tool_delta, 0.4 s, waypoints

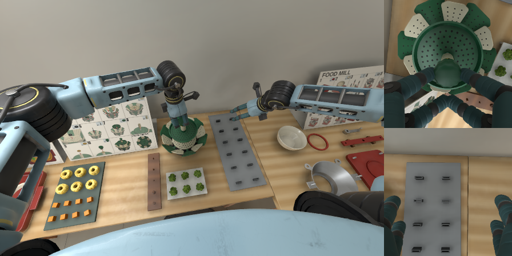R 248 523 416, -8 91 42, 98 0 19, 112, tips 18 -66 131, 19 65 131, -19 65 132, -19 -65 131. L -56 496 350, 2 100 0, 42 -1 -91, 25, tips 18 20 130, 19 -21 131, -19 -5 126, -19 5 125. Base. Head -9 57. Camera 697, 0 84 54, 100 0 0

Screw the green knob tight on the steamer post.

R501501501500500500500t500500500i500501500m500500500r500500500 L500500509499499505486t500468483i500547468m500528479r500472479 B500500500 E505498
